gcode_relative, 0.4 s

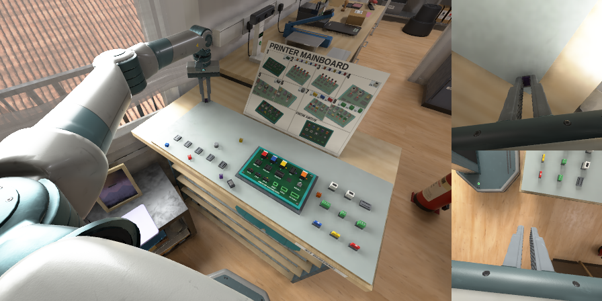R 343 -340 1088, 0 0 -100, 99 -16 0, 13. L 760 452 875, 0 0 -100, -52 86 0, 15. Base. Camera 123 34 1425, 56 28 -78, 45 -90 0

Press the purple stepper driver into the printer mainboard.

T1 G91 G1 X0.0 Y-0.3 Z-0.1
T2 G91 G1 X-0.4 Y-0.9 Z10.5 A0.0 B0.0 C0.0 S0.0
